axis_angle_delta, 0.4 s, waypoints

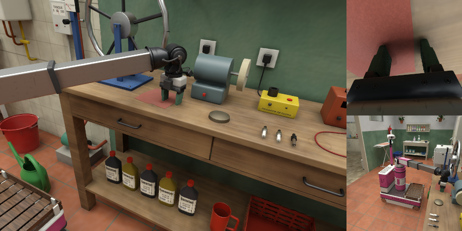R 702 -710 13, 0 0 -100, -11 -99 -1, 55. Camera -45 -1042 379, 81 35 -48, 43 -90 7

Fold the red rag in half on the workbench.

position: 0.2 -1.0 -0.3; rotation: 0.00 0.02 1.00 12.0; gripper: 5.5
